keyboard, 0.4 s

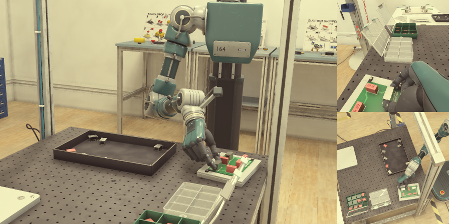R 145 428 1075, 55 78 -31, -48 -1 -88, 12, tips 16 28 124, 15 65 125, 7 45 63, -10 43 56, -22 41 51. Base. Camera 1205, 1 26 97, 100 -3 0

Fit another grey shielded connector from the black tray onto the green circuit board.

> f2 w1 x12
